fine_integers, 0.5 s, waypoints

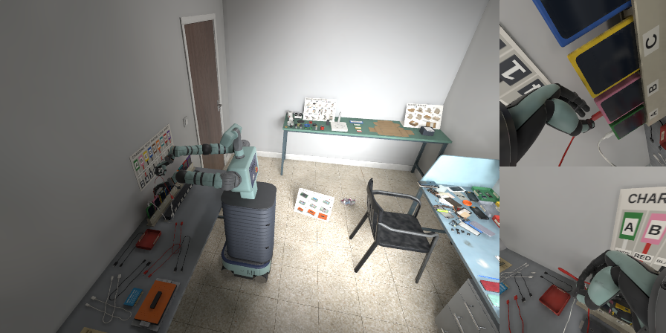R 534 278 1173, -18 69 -70, 98 17 -8, 0, tips 15 32 90, 16 43 91, 6 37 54. L 638 223 961, 10 95 -30, -100 9 -3, 14, tips 12 -27 104, 18 -54 105, 4 -54 106. Base. Camera -360 1462 2147, 18 -81 -55, -98 -22 -1
53389,27835,117304,-15953,-18209,-5779,0,1478,3228,8995,1596,4335,9126,561,3721,5440,63769,22250,96145,-13635,14614,9621,1450,1154,-2673,10428,1799,-5389,10532,391,-5376,10574,0,0,0

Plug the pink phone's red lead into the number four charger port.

53399,27807,117278,-15952,-18207,-5776,32,1495,3497,8881,1685,4003,8937,560,3732,5446,55070,20553,101107,-14995,14908,9969,2802,1244,-1903,10423,1783,-5958,10537,395,-5980,10528,3,-10,0
